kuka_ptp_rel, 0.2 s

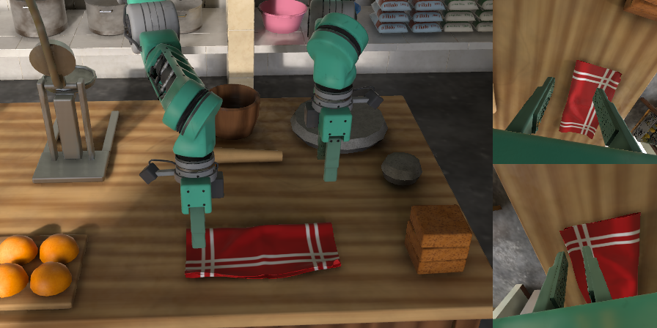R joints -14 47 12 38 144 107 68, 674 -80 61, 15 1 -99, -99 -2 -15, 24. L joints -8 14 53 46 120 148 40, 558 153 133, 0 0 -100, 100 2 0, 60. Torso joints 389. Base. Camera 1540 -42 807, -83 4 -56, 5 100 0

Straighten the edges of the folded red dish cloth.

R: PTP_REL {A1 -0.17, A2 -8.47, A3 8.19, A4 6.65, A5 -6.67, A6 12.59, A7 -6.93}
R: GRIP(40.8)
L: PTP_REL {A1 0.02, A2 0.11, A3 -0.06, A4 -0.05, A5 0.03, A6 -0.05, A7 0.01}
